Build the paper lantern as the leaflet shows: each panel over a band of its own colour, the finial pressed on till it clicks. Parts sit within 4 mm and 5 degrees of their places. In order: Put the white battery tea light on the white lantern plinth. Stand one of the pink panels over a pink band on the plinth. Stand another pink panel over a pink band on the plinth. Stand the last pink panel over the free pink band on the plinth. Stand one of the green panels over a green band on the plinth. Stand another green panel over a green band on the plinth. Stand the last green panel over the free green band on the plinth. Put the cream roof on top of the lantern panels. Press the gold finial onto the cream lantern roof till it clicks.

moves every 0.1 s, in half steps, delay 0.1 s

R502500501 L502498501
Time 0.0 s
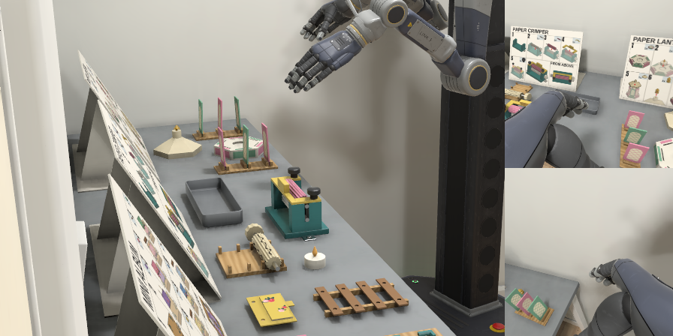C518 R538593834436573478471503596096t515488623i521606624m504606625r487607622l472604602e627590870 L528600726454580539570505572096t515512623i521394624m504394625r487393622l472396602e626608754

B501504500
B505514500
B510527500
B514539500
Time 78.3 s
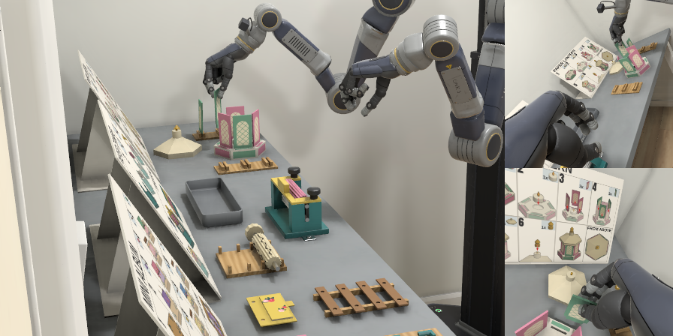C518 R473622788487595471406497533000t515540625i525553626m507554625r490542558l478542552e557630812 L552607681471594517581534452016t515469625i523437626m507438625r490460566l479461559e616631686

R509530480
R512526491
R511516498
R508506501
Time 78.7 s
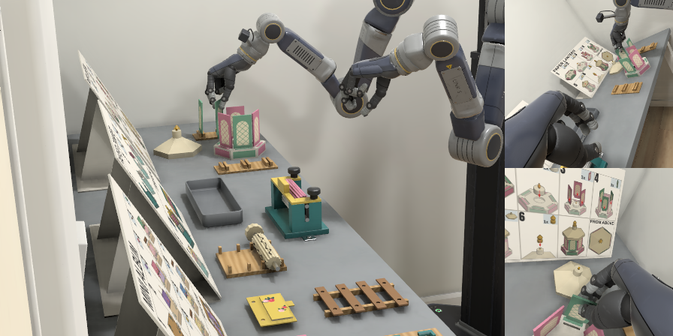C518 R474628784486595472408497538000t515540625i525553626m507554625r490542558l478542552e561632809 L552607681471594517581534451016t515469625i523437626m507438625r490460566l479461559e616631686

R504502501
R502502501t502510497i498494498
hold
hold
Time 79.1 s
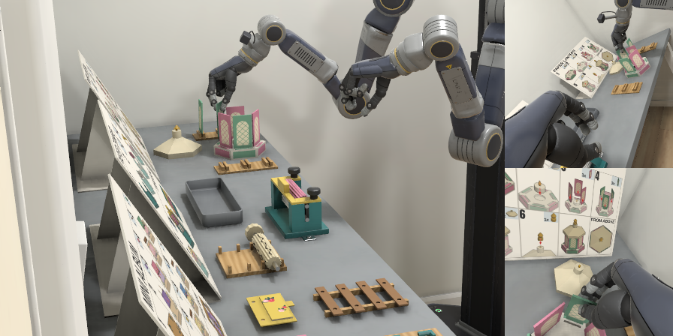C518 R475629784486595472407497538000t515540625i524553626m507554625r490542558l478542552e563633809 L552607681471594517581534452016t515469625i523437626m507438625r490460566l479461559e616631686

hold
R503498499
hold
R503500499
R505502498
R505502498499500502500
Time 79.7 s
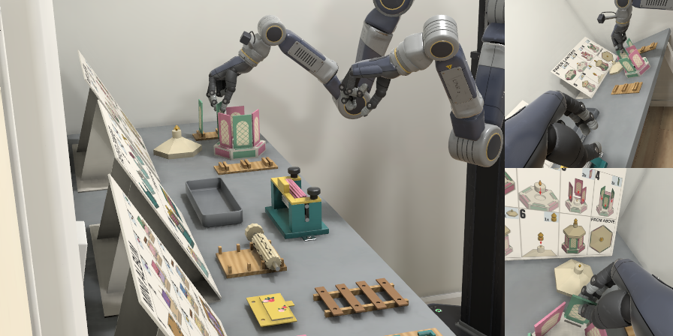C518 R475630784486595472407497538000t515540625i524553626m507554625r490542558l478542552e563633809 L552607681471594517581534452016t515469625i523437626m507438625r490460566l479461559e616631686

R505502498
R507502498
R505502498
R503504499
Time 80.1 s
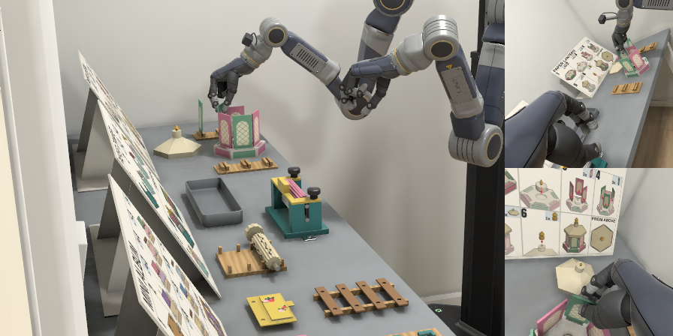C518 R476630783485595471408497538000t515540625i524553626m507554625r490542558l478542552e564633808 L552607681471594517581534451016t515469625i523437626m507438625r490460566l479461559e616631686

R502506501
R502506501
R502508501
R502508501
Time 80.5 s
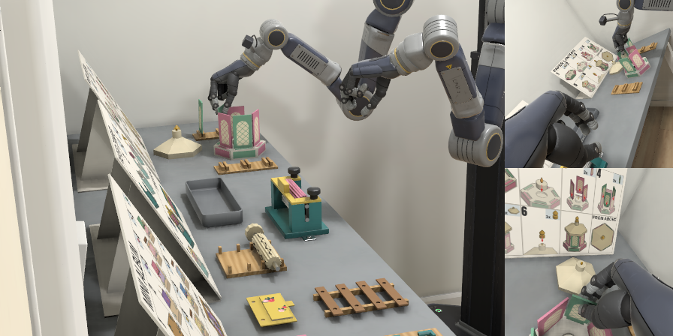C518 R476632783485595471408497538000t515540625i524553626m507554625r490542558l478542552e566634808 L552607681471594517581534452016t515469625i523437626m507438625r490460566l479461559e616631686

R502506501
R502506501
R502508501
hold
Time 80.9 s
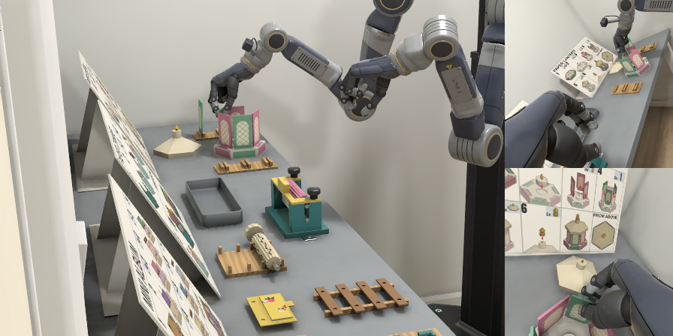C518 R476634783485595471407497538000t515540625i524553626m507554625r490542558l478542552e567634808 L552607681471594517581534451016t515469625i523437626m507438625r490460566l479461559e616631686

hold
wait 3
R501500503
hold
hold
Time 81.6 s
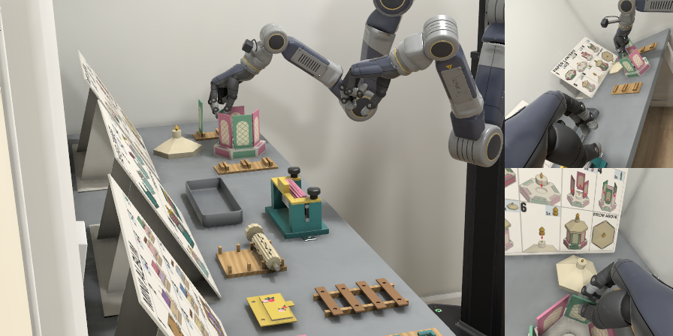C518 R476634783485595471408497538000t515540625i524553626m507554625r490542558l478542552e567634808 L552607681471594517581534452016t515469625i523437626m507438625r490460566l479461559e616631686

hold
Rt501505499i499497499m500498500
Rt499500500i500499500m500499500
Rt500499500i500502500m500502500
Rt500497500i500503500m500503500
Rt500497499i500505500m500504499
Rt500492500i500508500m500508500r500500502l500500502
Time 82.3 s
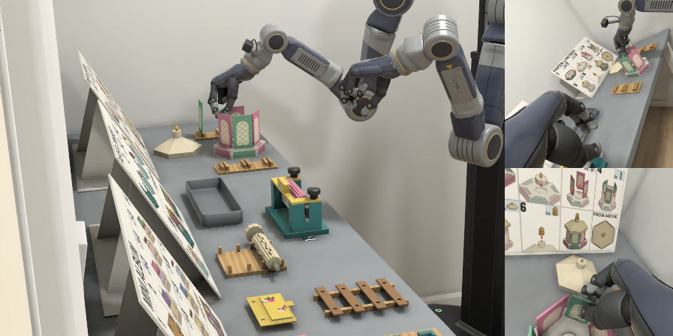C518 R476634783485595471408497538002t515538625i524555626m507556625r490542558l478542552e567634808 L552607681471594517581534452016t515469625i523437626m507438625r490460566l479461559e616631686

Rt500494500m500505500r500500503l500498504
Rr500500504l500499503
Rt500499499r500500504l501498503
Rr500500502l501499503
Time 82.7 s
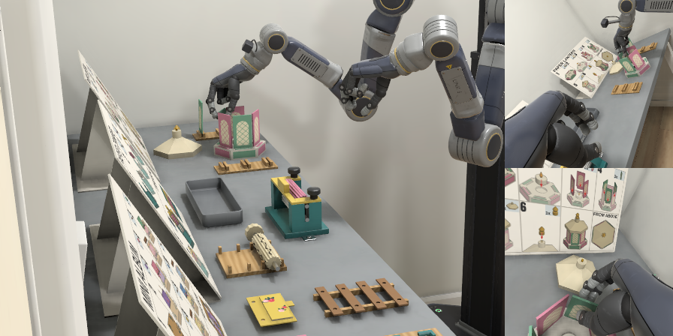C518 R476634783485595471407497538016t515531625i524562626m507562625r490542561l478540555e567634808 L552607681471594517581534452016t515469625i523437626m507438625r490460566l479461559e616631686

Rr500500502
Rr500500502l500500502
R504494499l500500502
R509488499r500499501
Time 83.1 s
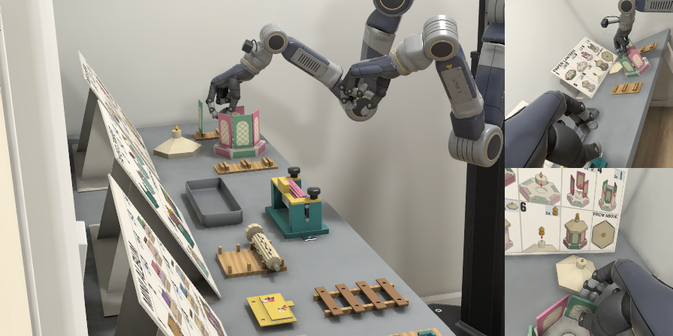C518 R476634783485595471408497538016t515531624i524563626m507562625r490542564l479539559e567634808 L552607681471594517581534451016t515469625i523437626m507438625r490460566l479461559e616631686

R509476499r500499501
R504458499
R497454508504496499500r500499501
R489460524513488498500
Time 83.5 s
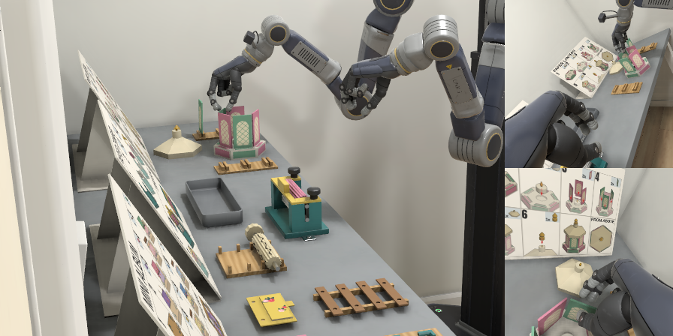C518 R477628783485595472407496538016t515531624i524563626m507562625r490541565l478539560e565633808 L552607681471594517581534452016t515469625i523437626m507438625r490460566l479461559e616631686

R482472538522482497500
R477486547527478497500e466476530
R476494549529476497500
R477498551529474497500
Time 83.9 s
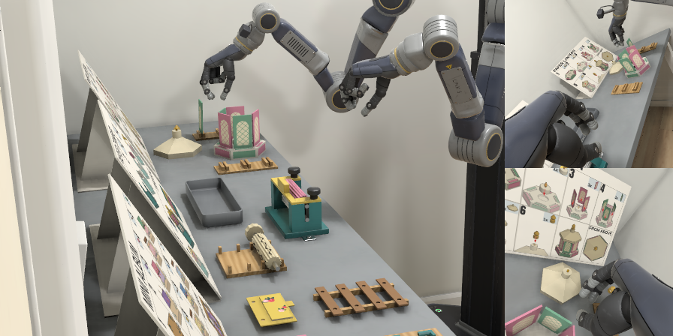C518 R472623793490599487403493523016t515531624i524563626m507562625r490540566l479539560e556629813 L552607681471594517581534451016t515469625i523437626m507438625r490460566l479461559e616631686

R478500550529474496500
R476504549529476497500
R476506549529476497500
R477506547529476497500
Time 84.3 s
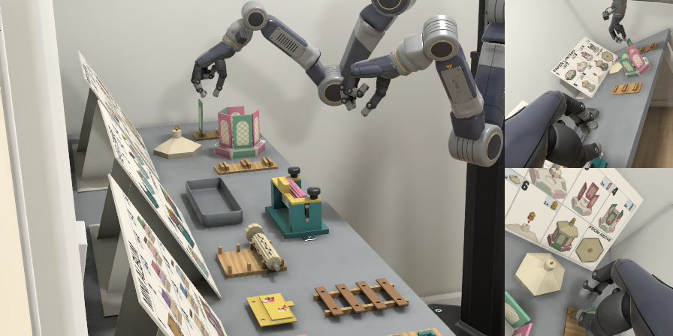C518 R467624805493599508400493502016t515531624i524563626m507562625r490540566l479539560e552625818 L552607681471594517581534452016t515469625i523437626m507438625r490460566l479461559e616631686

R477508547529476497500
R479512548527476497500
R483514543522480497500
R489514532517486500500
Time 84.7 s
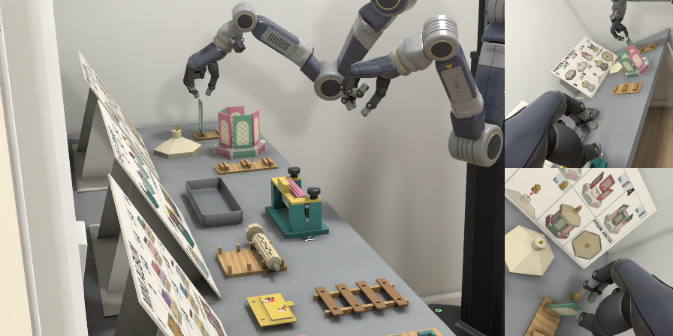C518 R461627816493596527402498482016t515531624i524563626m507562625r490540566l479539560e550622823 L552607681471594517581534451016t515469625i523437626m507438625r490460566l479461559e616631686

R493510519511492500500
R500504506504496499500
hold
hold
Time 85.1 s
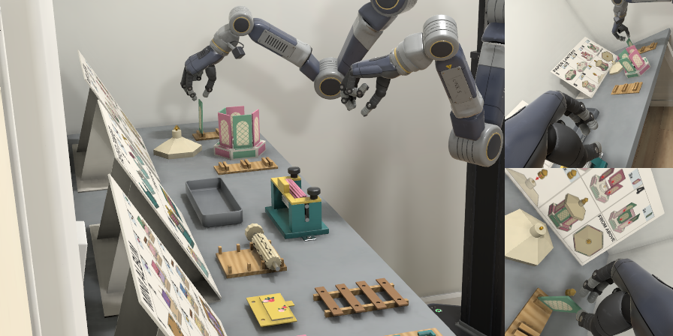C518 R459629820492594533403500476016t515531624i524563626m507562625r490540566l479539560e551622825 L552607681471594517581534451016t515469625i523437626m507438625r490460566l479461559e616631686

R502498501
R502500501
R504516499
R505532498e517512500
R505534498
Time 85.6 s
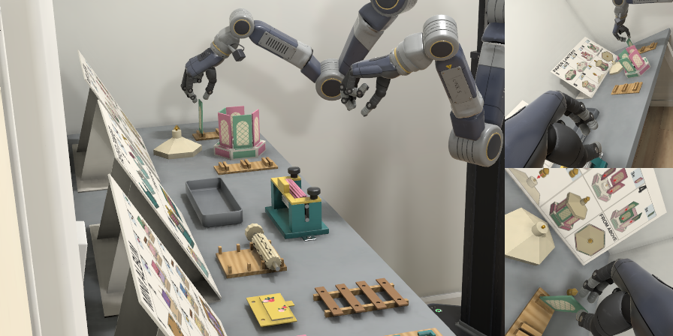C518 R460631820492594533403500477016t515531624i524563626m507562625r490540566l479539560e552622824 L552607681471594517581534451016t515469625i523437626m507438625r490460566l479461559e616631686

R504528499
R504518499
hold
hold
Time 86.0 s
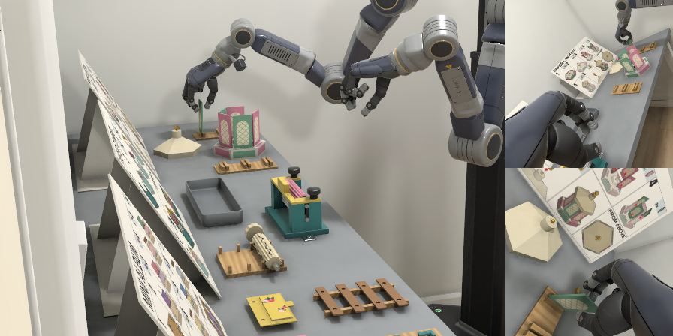C518 R460637820492594533403500477016t515531624i524563626m507562625r490540566l479539560e555625824 L552607681471594517581534451016t515469625i523437626m507438625r490460566l479461559e616631686

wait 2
Rt500503500i500494499m500496500
Rt500504500i500493499m500495500
Ri499493500m500495500
Rt500504500i499495500m500495500
Rt500504500i500495500m500495500
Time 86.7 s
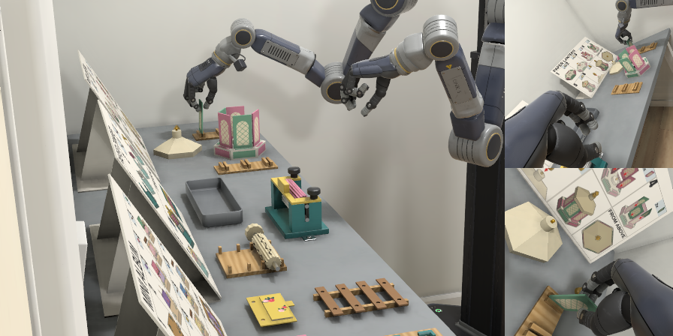C518 R460637820492594533403500477008t515534624i524556625m507558625r490540566l479539560e555625824 L552607681471594517581534451016t515469625i523437626m507438625r490460566l479461559e616631686

R502498501i500495500m500494500
Rt500504500
Rt500503499i499498499m499499499
R502498501502500501500t501507498i499496498m499498498r500500497l501500497
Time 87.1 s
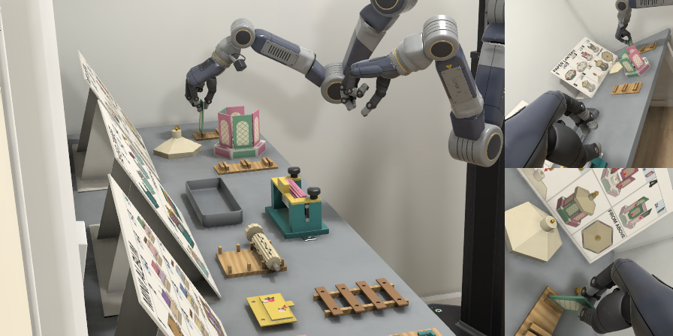C518 R460637820492594533403500477001t515537625i524553626m507552626r490540566l479539560e555625824 L552607681471594517581534451016t515469625i523437626m507438625r490460566l479461559e616631686

Rt501507497i499497498
Rt501508498i499495498m500496499r500500497
R503492499i499494498r500500497l501500497
R503486499
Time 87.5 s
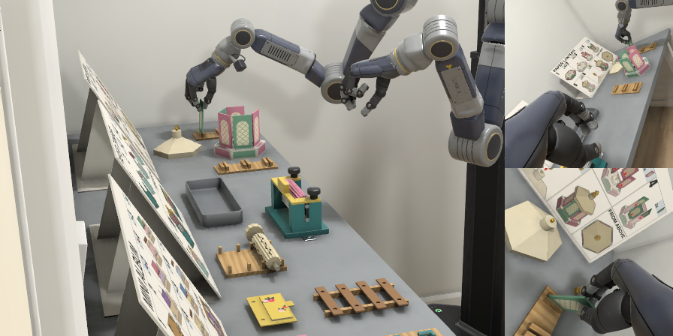C518 R460637820492594534403500477000t515538624i524553626m506552625r490540563l479539557e555625824 L552607681471594517581534451016t515469625i523437626m507438625r490460566l479461559e616631686

R503478499r500500497
R503474499r500501497l500501498
R503474499
R503478499
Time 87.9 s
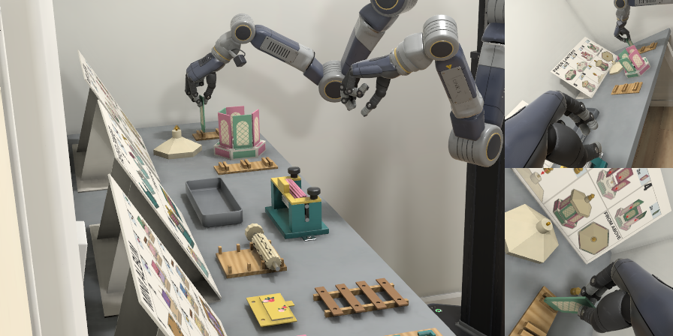C518 R460633820492594534403500477000t515537625i524551626m507552626r490540560l479539554e553623825 L552607681471594517581534451016t515469625i523437626m507438625r490460566l479461559e616631686

R502486501i498496499r500501499l500501499
hold
hold
R517486489500496500500
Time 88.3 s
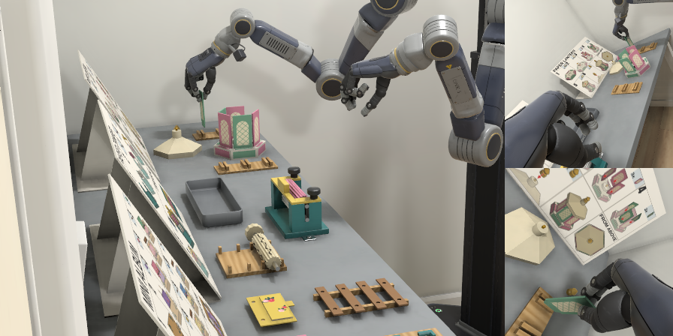C518 R460630820492594534403500476000t515538625i524552626m507552626r490542558l479541553e552622825 L552607681471594517581534451016t515469625i523437626m507438625r490460566l479461559e616631686

R531472477499490502500
R546458465501486503500
R557448459502482501500
R564444453502480501500
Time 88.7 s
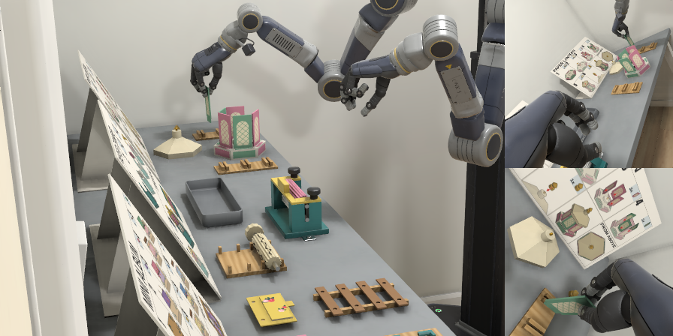C518 R466624816488594533405499470000t515538625i524552626m507552626r490542558l479541553e553623825 L552607681471594517581534451016t515469625i523437626m507438625r490460566l479461559e616631686

R566442451502480501500e494492506
R567440449502478501500
R567440448502478501500
R570444446500478500500
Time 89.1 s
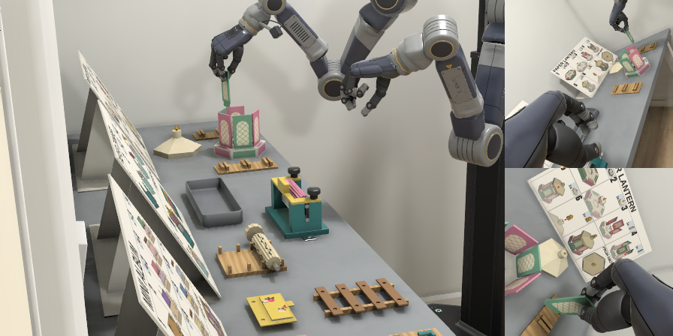C518 R479612805482593533411498455000t515538625i524552626m507552626r490542558l479541553e553623825 L552607681471594517581534451016t515469625i523437626m507438625r490460566l479461559e616631686

R570456446501476498500
R566490451503478499500
R558530457502480501500
R538566471500486500500
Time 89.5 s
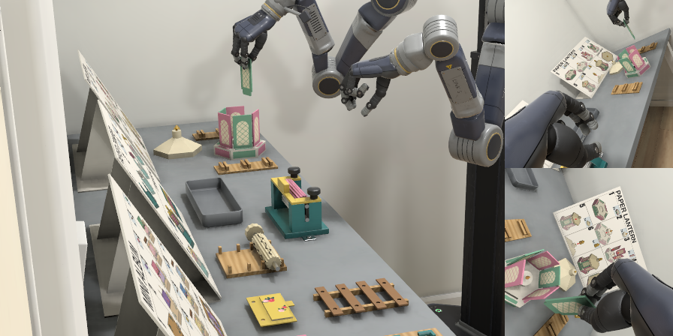C518 R494604793476592530420498440000t515538625i524552626m507552626r490542558l479541553e550622824 L552607681471594517581534451016t515469625i523437626m507438625r490460566l479461559e616631686

R520584486
R505580491
R495566490
R491546490
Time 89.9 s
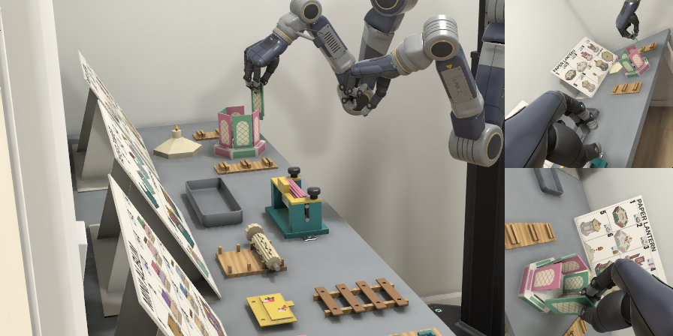C518 R499620789474592529423498436000t515538625i524552626m507552626r490542558l479541553e569633817 L552607681471594517581534451016t515469625i523437626m507438625r490460566l479461559e616631686

R492530493
R495516496
R497508501
hold
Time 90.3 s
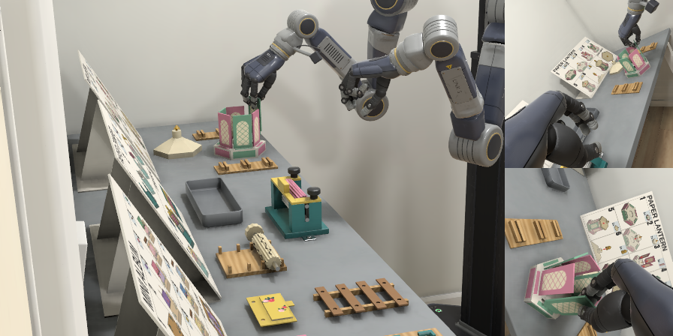C518 R497628787474592529424499436000t515538625i524552626m507552626r490542558l479541553e576635813 L552607681471594517581534451016t515469625i523437626m507438625r490460566l479461559e616631686

R502502501e500500506
hold
hold
hold
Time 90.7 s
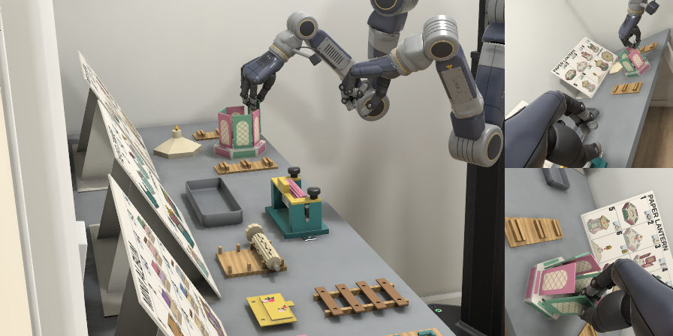C518 R497629787474592529424498436000t515538625i524552626m507552626r490542558l479541553e576636813 L552607681471594517581534452016t515469625i523437626m507438625r490460566l479461559e616631686

hold
R500502500497498501500
hold
R500502500
R500502500497498501500
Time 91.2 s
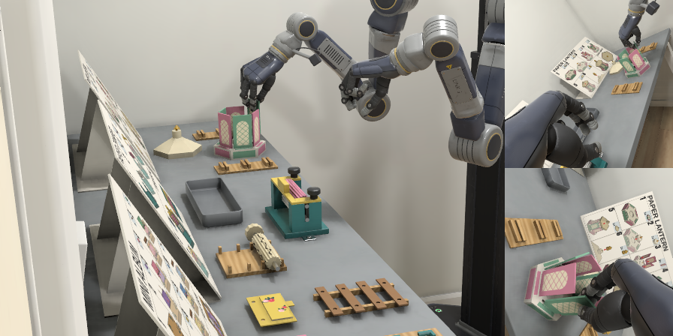C518 R496630787473592528424498435000t515538625i524552626m507552626r490542558l479541553e577636813 L552607681471594517581534452016t515469625i523437626m507438625r490460566l479461559e616631686

R500502500
R500502500
R499502497497498501500
R499504497
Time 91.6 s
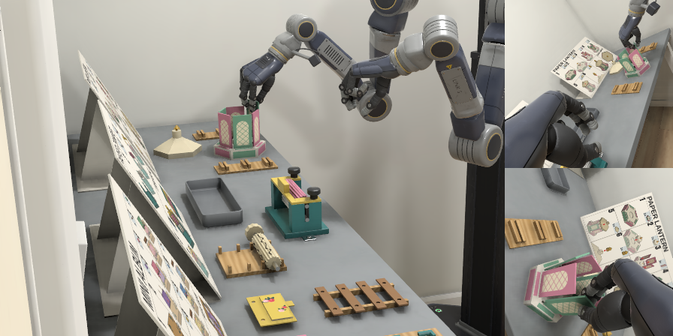C518 R496630787473593526425496434000t515538625i524552626m507552626r490542558l479541553e578636813 L552607681471594517581534452016t515469625i523437626m507438625r490460566l479461559e616631686

hold
R502504501
R502506501
R502506501
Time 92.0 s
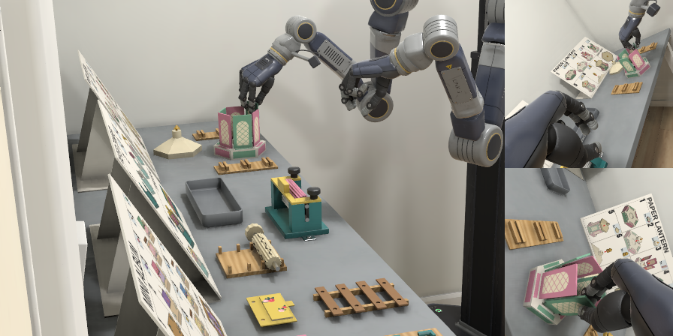C518 R495631786472593525425495434000t515538625i524552626m507552626r490542558l479541553e579636812 L552607681471594517581534452016t515469625i523437626m507438625r490460566l479461559e616631686

R502506501
R502508501
R502508501
R502508501
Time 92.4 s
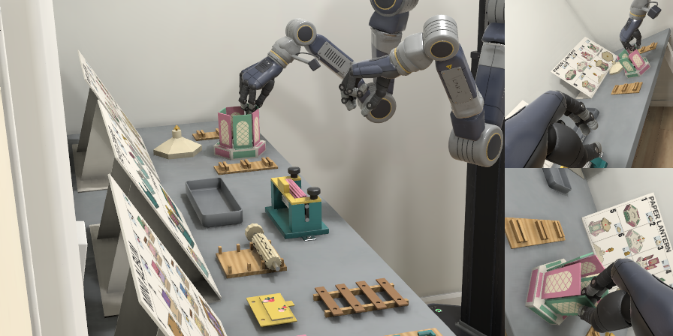C518 R495633786472593525425495434000t515538625i524552626m507552626r490542558l479541553e581637811 L552607681471594517581534452016t515469625i523437626m507438625r490460566l479461559e616631686

R502508501
hold
hold
Rt500506498i499496498m500498498
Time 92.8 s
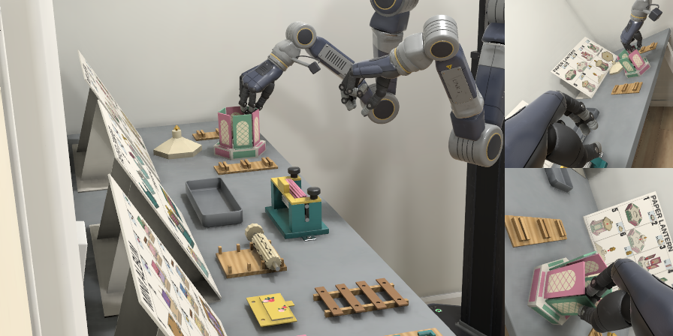C518 R495635787472593525425495434000t515538625i524551626m507552626r490542558l479541553e582637810 L552607681471594517581534451016t515469625i523437626m507438625r490460566l479461559e616631686

Rt500502500i500499500m500499500
Rt500499500i500501500m500501500
R502500501t500498500i500502500m500502500
Rt500497500i500503500m500503500
Rt501496500i501507501m500505500
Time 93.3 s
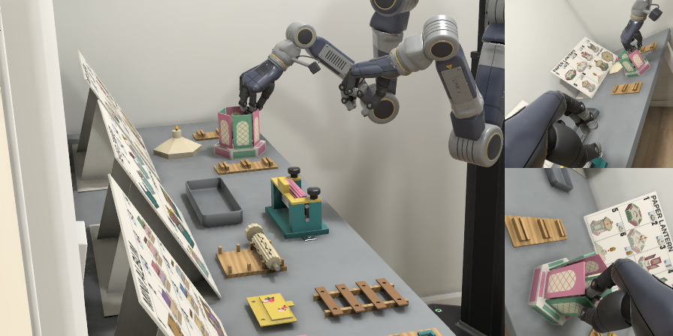C518 R495635786472593525425495434001t514536625i523551626m507553626r490542558l479541553e582637810 L552607681471594517581534452016t515469625i523437626m507438625r490460566l479461559e616631686

R502500501t501493499i501514500m500509500r500500502l500499502
Ri500513499
Rt500499500i500509500m500504500r500499506l500499505
Ri500502499l500499504
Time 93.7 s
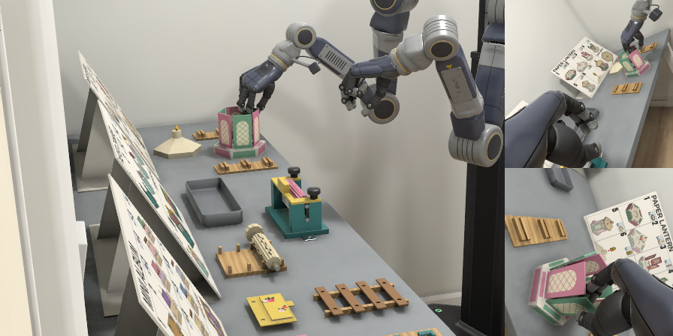C518 R495635786472593525425495434016t515529624i524560626m507561626r490542559l479540554e582637810 L552607681471594517581534452016t515469625i523437626m507438625r490460566l479461559e616631686

Rr500499505l500499504
R499492497l500500502
R495484496
R497468497
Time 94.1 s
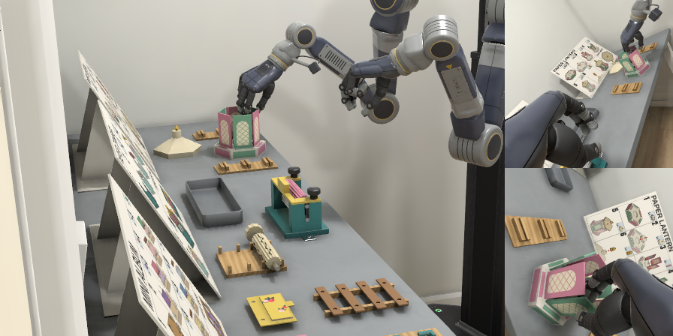C518 R495634786472593525425495434017t515531625i523562625m507562626r491540565l478539559e581637810 L552607681471594517581534452016t515469625i523437626m507438625r490460566l479461559e616631686

R498452499
R482446502500498500500
R461450503498496499500
R436472501501494498500
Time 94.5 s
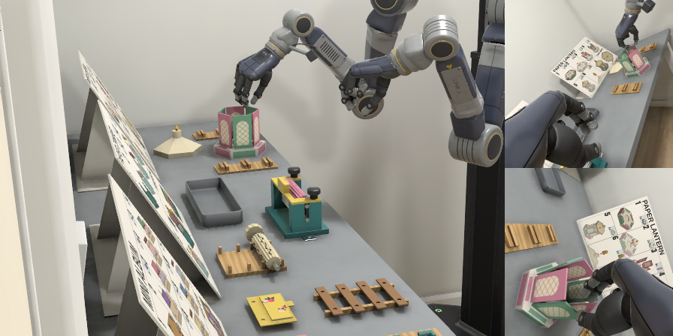C518 R493625786472593525426495433016t515531625i523562625m507562626r491540566l478539559e570634816 L552607681471594517581534452016t515469625i523437626m507438625r490460566l479461559e616631686

R417496500501492498500
R411512500501490498500e448468520
R411522500501490498500e454468516
R413526501502492501500
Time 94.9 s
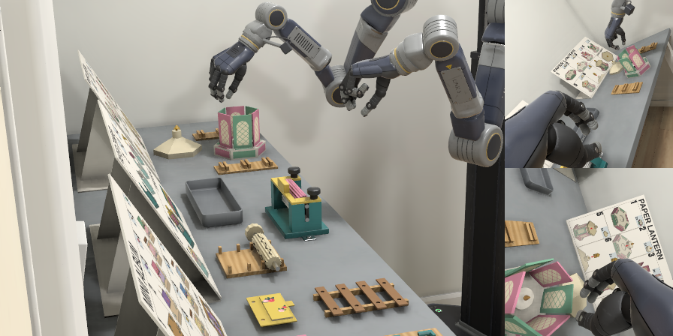C518 R475623786473593524430498429016t515531625i523562625m507562626r491540566l478539559e555626822 L552607681471594517581534452016t515469625i523437626m507438625r490460566l479461559e616631686

R412526503502492501500
R415526501500492500500
R423526502500492500500
R444528501502494501500
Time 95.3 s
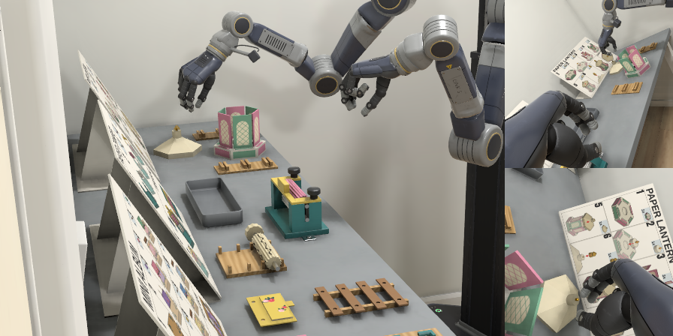C518 R455629786473594523434499425016t515531625i523562625m507562626r491540566l478539559e545618822 L552607681471594517581534452016t515469625i523437626m507438625r490460566l479461559e616631686

R466524501501496503500
R485514499
hold
hold
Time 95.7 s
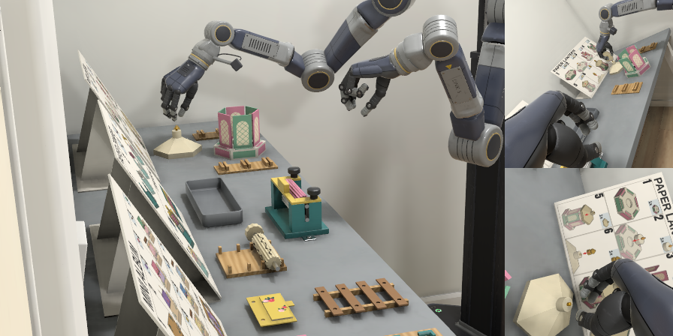C518 R446634786472593523436500423016t515531625i523562625m507562626r491540566l478539559e540615821 L552607681471594517581534451016t515469625i523437626m507438625r490460566l479461559e616631686

hold
R502508501500500500500t500497500i500504501m500504500
R502518501t500488500i500512501m500512500
R500520500t500488500i500512500m500512500
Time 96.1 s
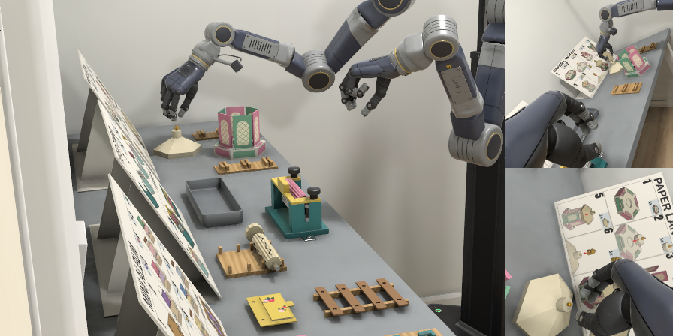C518 R446635786472593523436500423018t515530625i523563625m507563626r491540566l478539559e541615821 L552607681471594517581534451016t515469625i523437626m507438625r490460566l479461559e616631686

R500520500
R503524499
R503528499
R502534501
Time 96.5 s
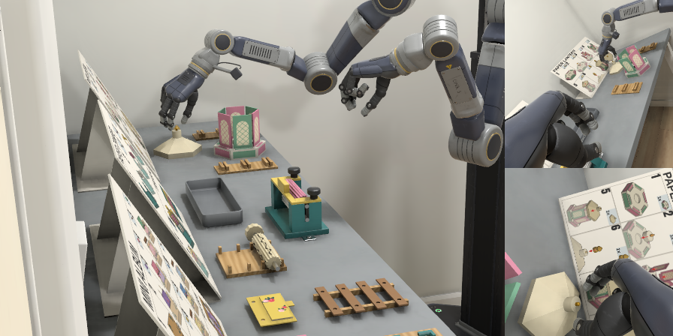C518 R446640786472593523436500423041t515519625i524575625m507575626r491540566l478539559e542617820 L552607681471594517581534451016t515469625i523437626m507438625r490460566l479461559e616631686

R502534501
R502520501
hold
hold
